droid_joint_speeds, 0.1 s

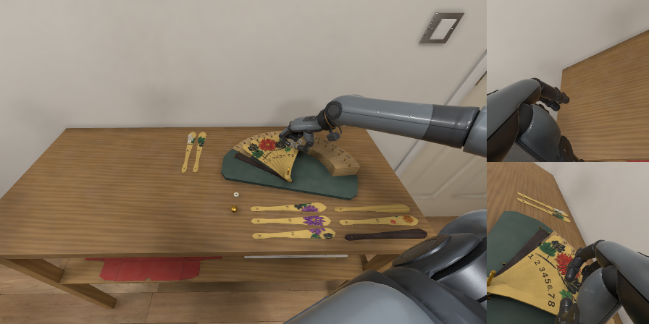R joints 11 96 -26 106 111 -33 -25, 542 -419 75, 8 7 -99, 86 50 10, 11, tips 17 27 108, 26 65 109, 6 44 74, -13 40 67. L joints 26 61 7 128 61 -103 37, 516 319 295, 0 0 -100, -100 0 0, 96, tips 17 13 122, 29 -106 123, 6 -107 125, -18 -107 121. Torso joints 625. Base. Head -25 46. Camera 123 -34 561, 63 -29 -72, -42 -91 0

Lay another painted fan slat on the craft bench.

[-0.05, -0.08, -0.06, -0.03, -0.07, 0.08, -0.03, 0.89, 0.000, 0.000, 0.000, 0.000, 0.000, 0.000, 0.000, 0.000, 0.000, 0.000, 0.000, 0.000, 0.00, 0.00, 0.00, 0.01, 0.00, 0.00, 0.00, 0.00, 0.000, 0.000, 0.000, 0.000, 0.000, 0.000, 0.000, 0.000, 0.000, 0.000, 0.000, 0.000, 0.000, 0.000, 0.000, 0.00, 0.00, 0.00]
